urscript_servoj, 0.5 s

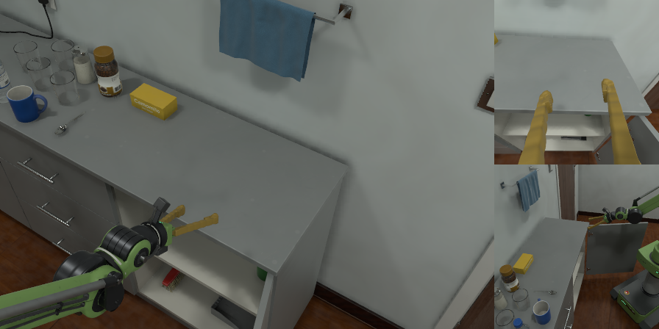R joints 46 -6 131 -2 28 -12, 473 -446 919, 59 -65 -48, -62 -75 24, 84. Torso joints 25. Camera -288 -367 1893, 67 -18 -72, -22 -97 3
servoj([0.7975, -0.1056, 2.2900, -0.0418, 0.4906, -0.2156])
rq_move(33)
set_torso([0.025])

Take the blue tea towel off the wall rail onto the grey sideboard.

servoj([0.7783, 0.1325, 2.4135, 0.0322, 0.1771, -0.6406])
rq_move(69)
